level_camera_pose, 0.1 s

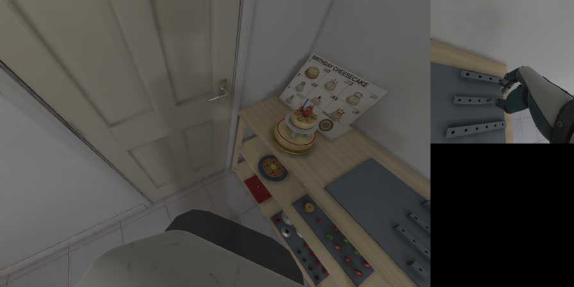R 803 496 68, 0 100 1, 100 0 6, 16, tips 15 32 124, 24 62 125, 6 62 125, -10 40 66, -21 39 60. Base. Camera 696, 0 80 60, 100 0 0
R701624267500600501600500506016t500500500i500500500m500500500r500500500l500500500 B500500500

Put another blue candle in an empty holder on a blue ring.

R704637263500600500600500501016
